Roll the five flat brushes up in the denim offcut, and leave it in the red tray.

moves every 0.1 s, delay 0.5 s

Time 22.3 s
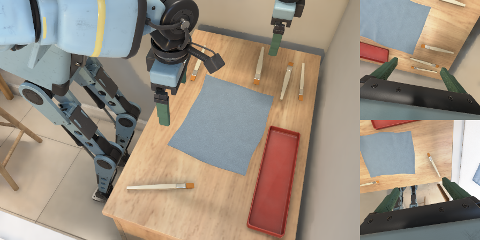C552 R490634365500600500472500404110e423559332 L556648431500600498529501596110e518605498

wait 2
B501498500
B502497500
B504495500
B505494500
B505493500
B505492500
B505492500
B505492500
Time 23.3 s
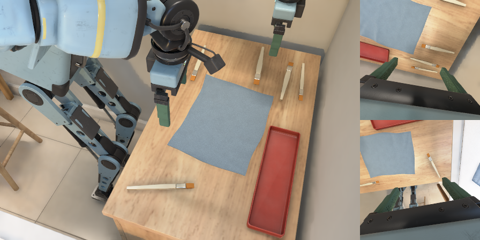C552 R490634365500600500472500404110e423559331 L557648431500600498529501596110e519605497

B505492500
B505493500
B504494500
B503496499
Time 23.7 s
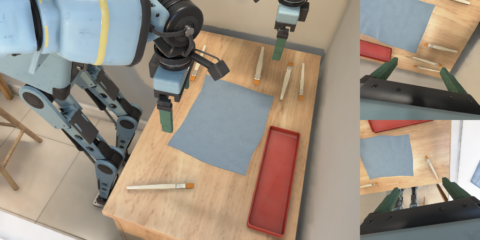C552 R492634361500600500472500404110e425559328 L558648427500600498529501596110e520605493

B502497500
hold
hold
B501500499
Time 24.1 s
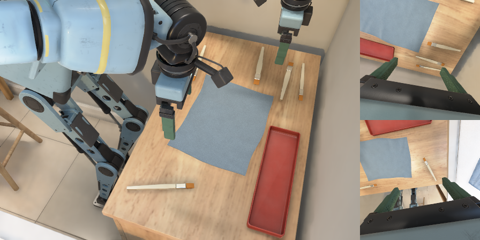C552 R493634357500600500472501404110e426559324 L559648423500600499529501596110e521605489

hold
B501499500
B501498501
hold
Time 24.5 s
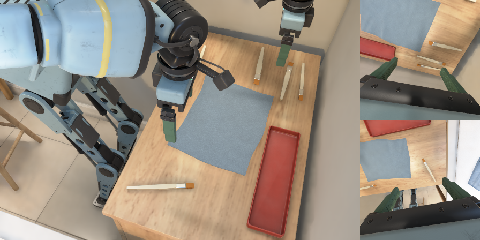C552 R493634356500600500472501404110e426559322 L560648422500600499529501596110e522605488

B501498500
B501498499
B502497500
hold
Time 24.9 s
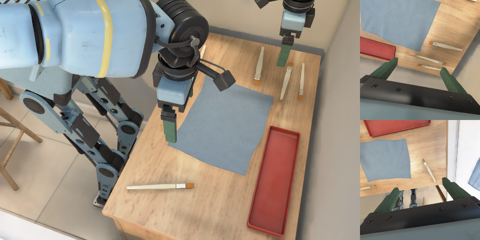C552 R494634355500600500472500404110e426559322 L560648421500600498529501596110e522605488

B502497500
B502497499
B502497500
B503496500
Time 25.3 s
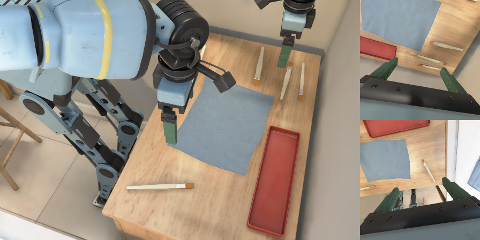C552 R494634354500600500472500404110e427559321 L560648420500600498529501596110e522605487

B503496500
B503496500
B503496500
B503496500
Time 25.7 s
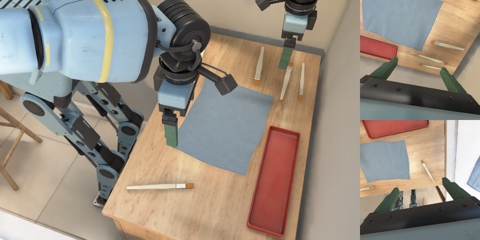C552 R494634353500600500472500404110e427559320 L560648419500600498529501596110e523605485

B498503499
B495509499
B494509500
hold
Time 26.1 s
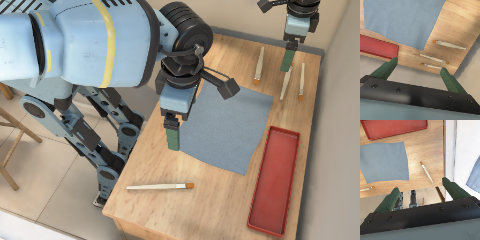C552 R495634351500600500472500404110e428559318 L561648417500600499529501596110e523605483

hold
hold
hold
hold
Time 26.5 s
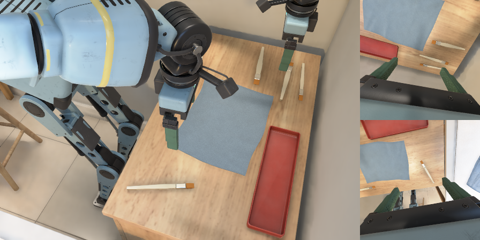C552 R494634353500600501472501404110e427559319 L560648419500600499529501596110e523605485

hold
hold
hold
hold
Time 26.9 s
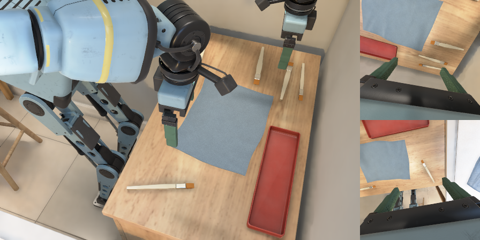C552 R494634353500600501472501404110e427559320 L560648419500600499529501596110e522605486

hold
hold
hold
hold
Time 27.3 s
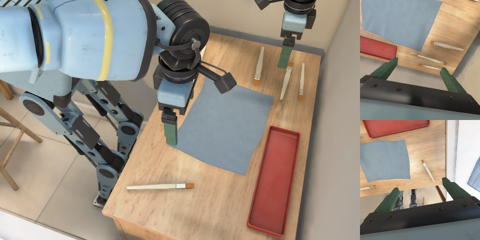C552 R494634354500600500472500404110e427559320 L560648420500600498529501596110e522605486

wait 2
B499502500
B498504500
B497504500
B497503500
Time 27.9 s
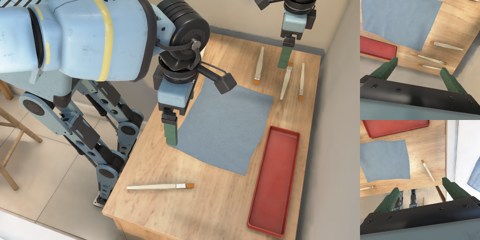C552 R494634354500600500472500404110e427559320 L560648420500600499529501596110e522605486

B501498500
B501493500
B500486500
B498479500
B497473500
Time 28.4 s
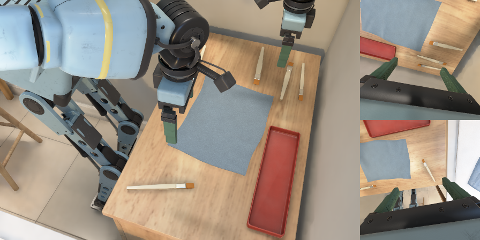C552 R494634355500600500472500404110e427559322 L560648421500600498529501596110e522605487

B496471500
B496473499
B497478499
B498486500
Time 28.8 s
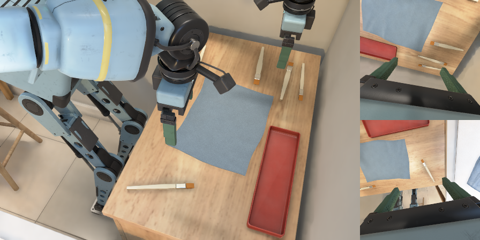C552 R493634353500600500472500404110e426559319 L559648419500600498529502596110e521605485

B499494501
hold
hold
hold
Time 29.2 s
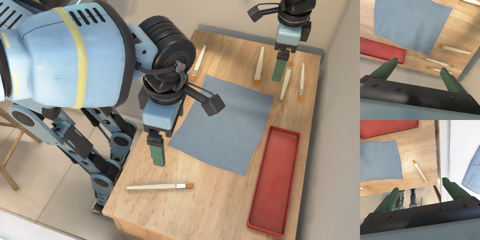C552 R488634341500600501472501404110e421559308 L554648407500600499529501596110e517605474

hold
hold
hold
hold
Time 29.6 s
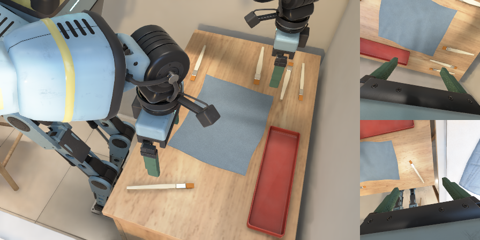C552 R487634338500600501472501404110e419559305 L553648404500600499529501596110e515605470

R500501500 L500501500
R500507500500500501500e502504500 L500508500500500501500e502506501
R500516500e504512500 L500518500e506515502
R501523500500500501500e504520498 L500525500501500501500e509524503
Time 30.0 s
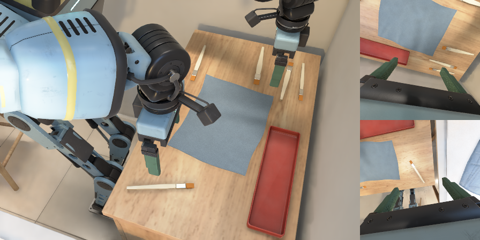C552 R487634338500600500472500404110e420559305 L553648404500600498529501596110e515605470

R501525500e503523497 L501526500e510526504
R500525500e502523497 L500525500e509526505
R500522500e500522498 L500520500e507523505
R500519500e499522498 L500518500e507522504
R499519500e499522498 L500518500e506522504
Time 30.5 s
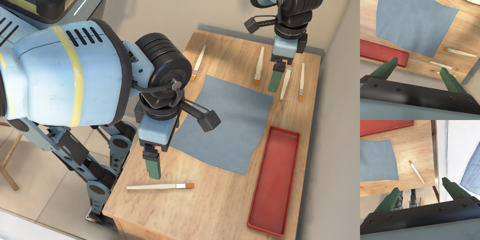C552 R487639338499600500472500404110e421561305 L553654404499600499529501596110e516608471

R499520500e499521499 L500519500e505522503
R500519500500500499500e498520499 L500517500499500499500e505521503
R500514500e497518500 L500512500e504518503
R500506500e497511501 L500505500e503510501
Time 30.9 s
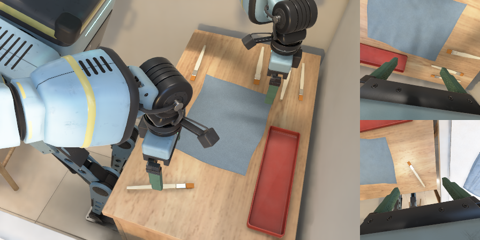C552 R487650338499600500472500404110e422571304 L553664404499600499529501596110e520619472

hold
hold
hold
R500501500500500500500
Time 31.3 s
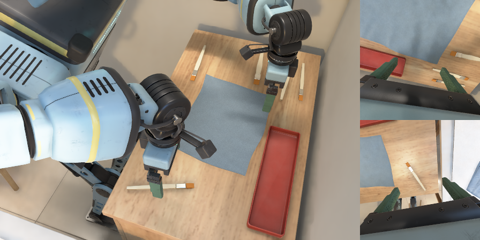C552 R487658338500600501472500404110e421581303 L553672404500600498529502596110e522629474

hold
hold
R499501499
R498500496500501500500
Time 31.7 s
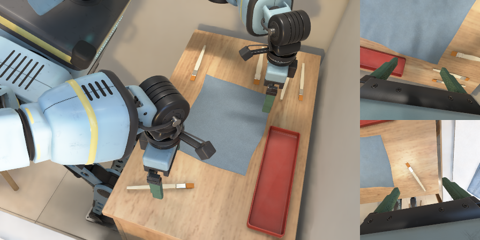C552 R487659338500600501472501404110e420584303 L553672404500600498529502596110e523631474

R497499493500502499500
R497498491500503499500e491499499
R495497489499504499500
R494497487499504499500
R493498485500505499500e484503496
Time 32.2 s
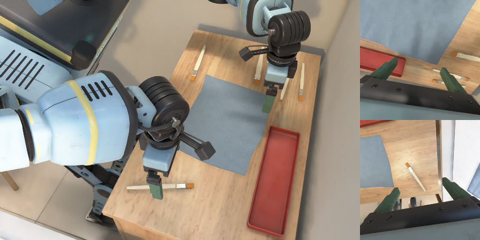C552 R486659338500600500472500404110e420584303 L553673404500600498529502596110e523631474

R492498483500505498500
R491497482500506498500e480504496
R489498482501506499500
R488499482501506499500e478507496
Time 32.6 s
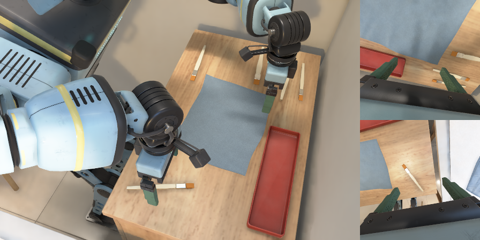C552 R485658333502600500467500405110e416584302 L553673404500600498529502596110e523631474

R487500482501507498500
R486501483502507498500e476511495
R486503484503506498500
R486505486503506498500e478515495
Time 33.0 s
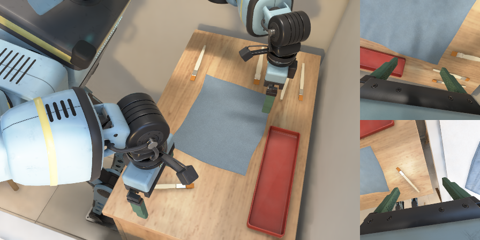C552 R481657326504600500460502409110e408586300 L553673404500600498529502596110e523631474

R487507488503505498500
R488508490504505498500
R489510493505504499500
R490511496505503499500e486525494
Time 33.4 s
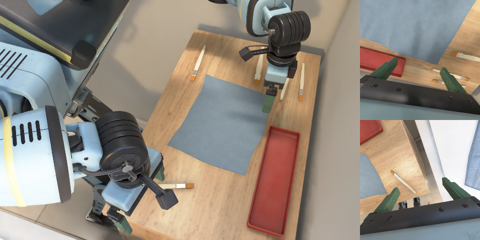C552 R475657318507600503451506413110e398591297 L553673404500600498529502596110e523631474

R492512500506502499500e488528493
R495513503506501499500e492529493
R498514506506499499500e495529492
R500515509506498499500e499530492
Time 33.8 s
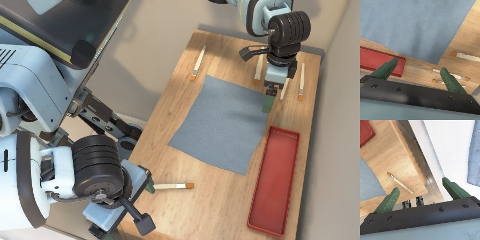C552 R470660313511599508445513418110e389599295 L553673404500600498529502596110e523631474

R502514511505497499500e502529493
R504513514505496499500e506528493
R506512516504494499500e510526493
R508511518503493499500
